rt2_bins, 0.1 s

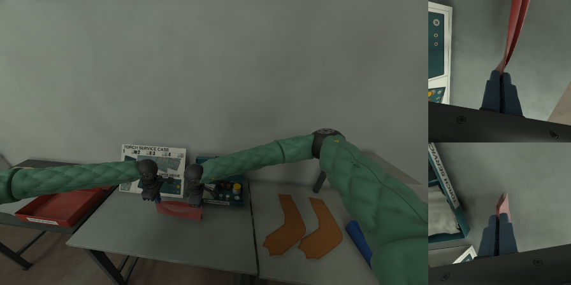R 603 52 129, 8 -1 -100, -98 17 -8, 3. L 640 252 131, 8 -1 -100, -98 18 -8, 3. Camera 156 -1 726, 87 -4 -49, -5 -100 0

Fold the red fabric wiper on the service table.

0 123 129 124 127 124 128 253 123 129 124 127 123 128 253
